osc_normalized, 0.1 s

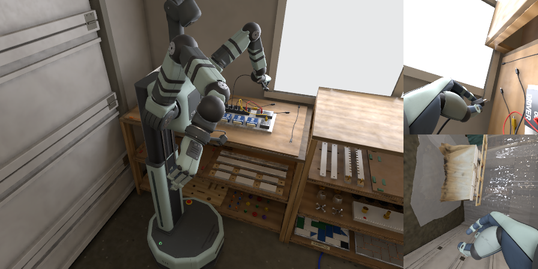R 354 -530 522, -55 -32 -77, 51 -86 0, 11, tips 13 22 104, 13 56 105, 6 37 62, -8 34 55. L 273 640 251, -18 40 -90, -37 -87 -32, 2, tips 14 -28 104, 13 -48 106, 5 -38 53, -9 -36 47. Base. Camera 641 -902 996, -39 71 -58, 89 46 -3

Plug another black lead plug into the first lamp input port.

[0.000, 0.000, 0.000, 0.000, 0.000, 0.000, 0.72, 0.000, 0.000, 0.000, 0.000, 0.000, 0.000, 0.000, 0.000, 0.000, 0.000, 0.000, 0.000, -0.016, -0.040, -0.018, 0.001, 0.066, -0.048, 1.00, 0.000, 0.000, 0.000, 0.000, 0.000, 0.000, 0.000, 0.000, 0.000, 0.000, 0.000, 0.000, 0.000, 0.000, 0.000]
